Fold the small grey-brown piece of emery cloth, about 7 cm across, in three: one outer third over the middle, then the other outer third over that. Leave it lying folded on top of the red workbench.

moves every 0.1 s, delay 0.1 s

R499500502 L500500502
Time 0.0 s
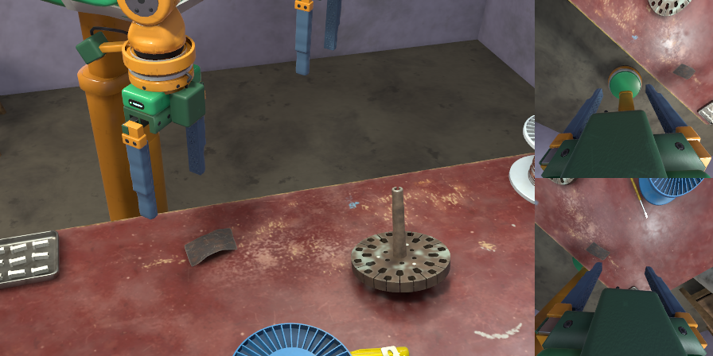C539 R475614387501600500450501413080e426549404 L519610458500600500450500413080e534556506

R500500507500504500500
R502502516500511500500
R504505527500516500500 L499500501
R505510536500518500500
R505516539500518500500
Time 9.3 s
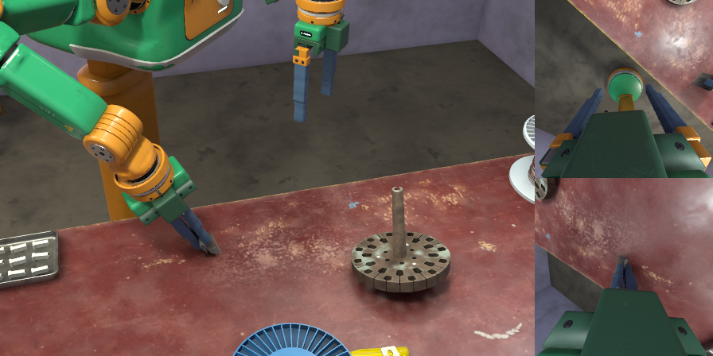C539 R478656409536591521422542454003e418570407 L519630458500600500450500413080e534576506

R497503499501500498500
hold
hold
R499499501499500502522
R498498501495499508500
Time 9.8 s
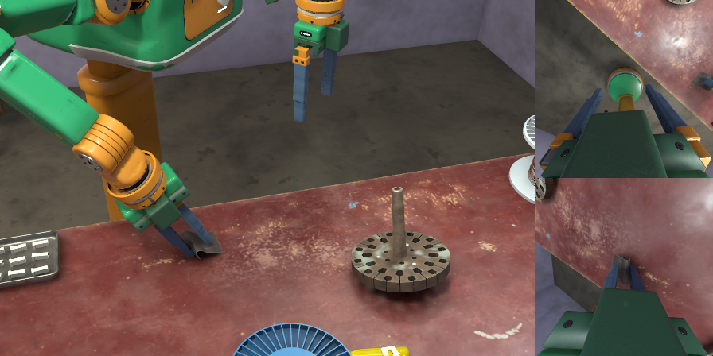C539 R477657408539589523423545455020e417571407 L519630458500600500450500413080e534576506

R495500500492499514527
R498499499491500516500e514505492
R498501498491501517517e517513489
R500500498490501515500e524503490
R501499500491501514500
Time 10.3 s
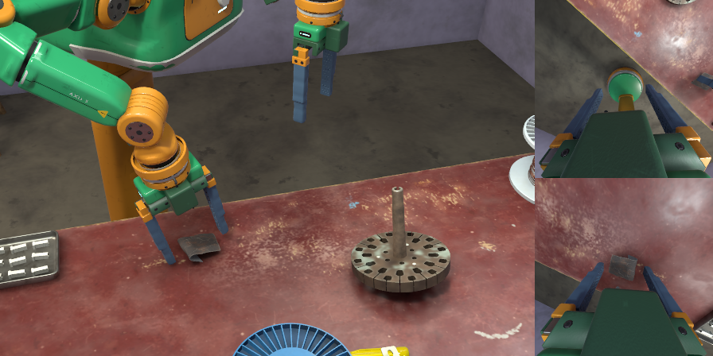C539 R477657408514599509415517450078e426572403 L519630458500600500450500413080e534576506

R502499504494499510500
R502500504
hold
hold
R499499501499501500494
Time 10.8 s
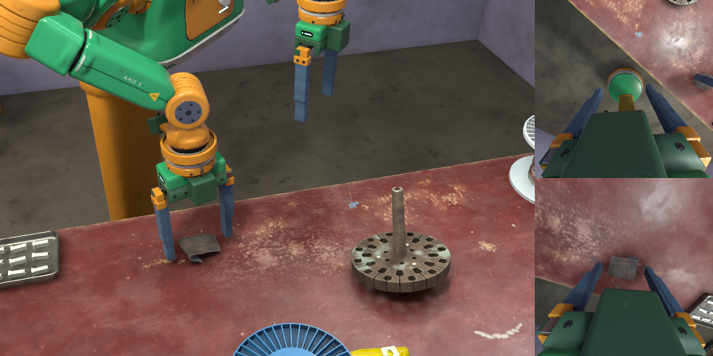C539 R477657408502600501414503449078e434568402 L519630458500600500450500413080e534576506

R500500502497503505500
R501501503495504510491
R502502503494505512500
R502501504494505511495
R501502503
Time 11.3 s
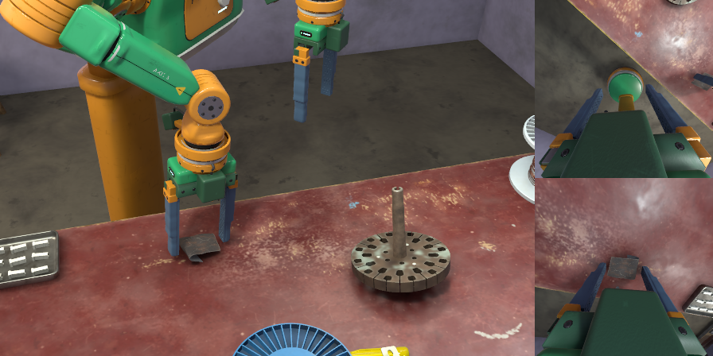C539 R478657409491599495412489454066e446564403 L519630458500600500450500413080e534576506

R500503502499501502489
R499503501
hold
hold
hold
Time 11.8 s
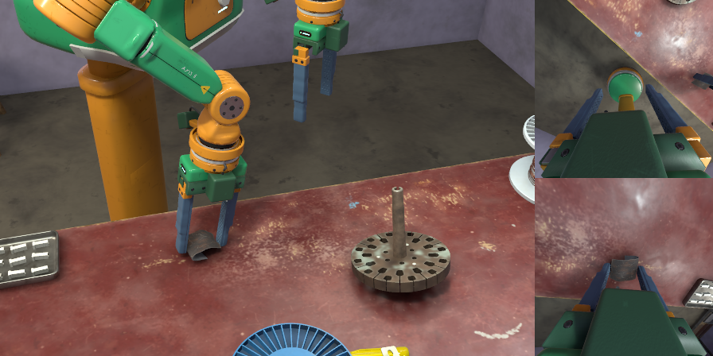C539 R478658409485599492411483457050e452564404 L519630458500600500450500413080e534576506

R499502501500500500490
hold
hold
hold
R499501501500500499490
R499502501502500496490
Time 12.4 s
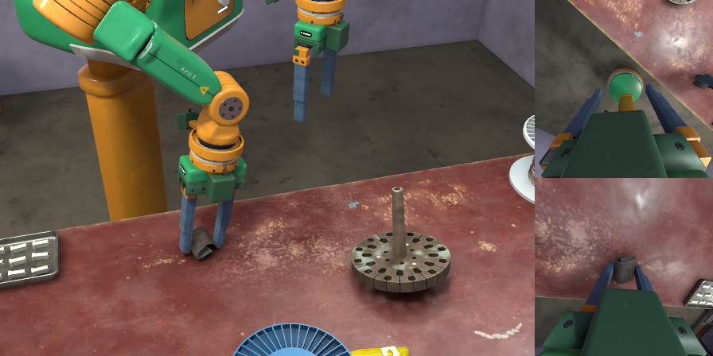C539 R478659409485599493411483457031e451564404 L519630458500600500450500413080e534576506

R499501501502499496503
hold
R500500502500500500497
hold
hold
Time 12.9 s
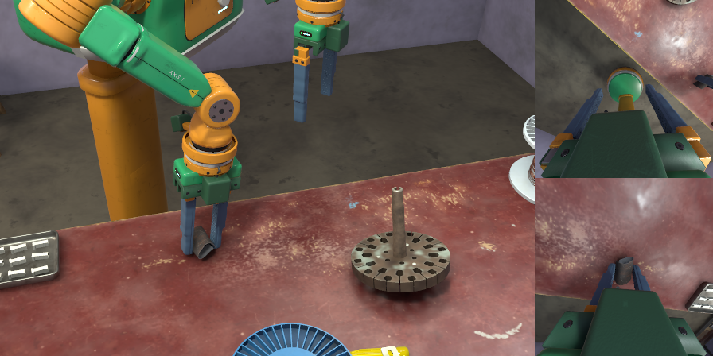C539 R478659409489599495411488456030e448565403 L519630458500600500450500413080e534576506

R499500501500500500503
hold
hold
R501501501503500493490
R501502502506500486500
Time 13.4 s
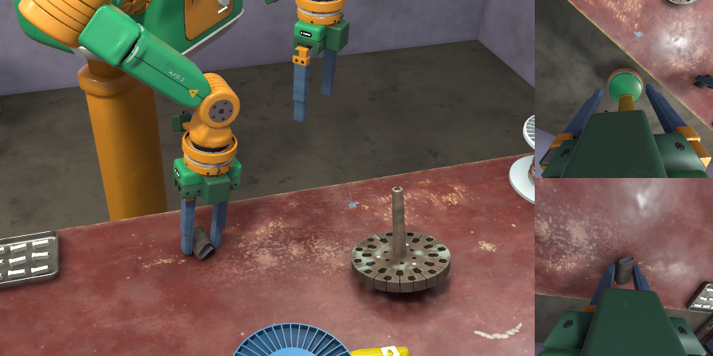C539 R478659409490599495411489456032e446565403 L519630458500600500450500413080e534576506

R500501502505500489491
R500500502
R500500502500500500503
R501500502
hold
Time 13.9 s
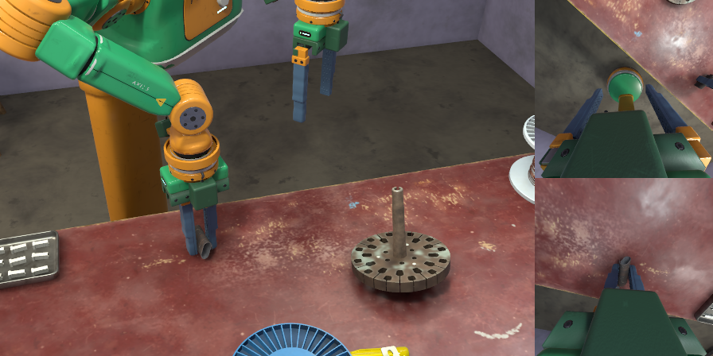C539 R478660410502600501410503456021e438568402 L519630458500600500450500413080e534576506

hold
hold
hold
hold
R499498501503500493490
